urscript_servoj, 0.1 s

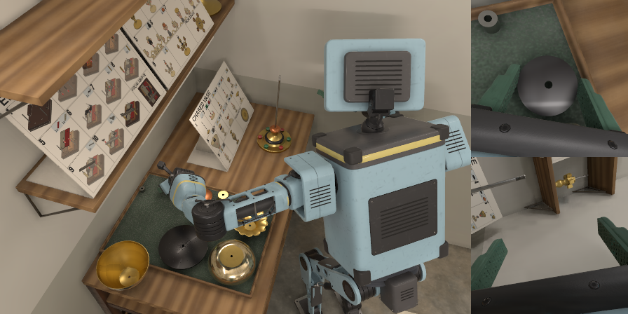R joints 63 26 -33 138 18 -35 -60, 477 -34 341, 62 70 34, -23 -25 94, 110. L joints 95 104 -88 104 62 -33 43, 428 663 34, 58 25 -77, 40 -92 0, 69. Torso joints 364. Base. Camera -591 700 1274, 64 -21 -74, -32 -95 -1
servoj([1.1055, 0.4454, -0.5679, 2.4118, 0.3127, -0.6060, -1.0405]) # right
rq_move(1) # right
servoj([1.6603, 1.8143, -1.5418, 1.8208, 1.0811, -0.5784, 0.7540]) # left
rq_move(95) # left
set_torso([0.364])
set_base([0.000, 0.000, 0.0000])

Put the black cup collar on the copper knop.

servoj([1.6635, 1.8311, -1.5078, 1.8349, 1.1178, -0.6093, 0.7210]) # left
rq_move(118) # left
set_base([0.000, 0.000, 0.0002])
